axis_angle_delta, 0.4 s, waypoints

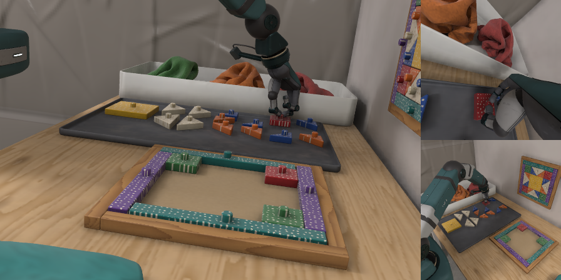R 678 348 811, 4 -21 -98, 71 70 -12, 1, tips 18 34 106, 18 57 108, 6 43 70. Base. Camera 586 -661 1033, -7 96 -28, 99 10 9

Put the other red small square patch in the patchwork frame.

position: 0.0 -0.1 2.5; rotation: -0.72 -0.50 -0.49 0.1; gripper: 0.0; thumb: 0.0 0.2 -0.1; index: 0.0 -0.2 -0.1; middle: 0.0 0.1 -0.2
base: 0.0 0.0 0.0
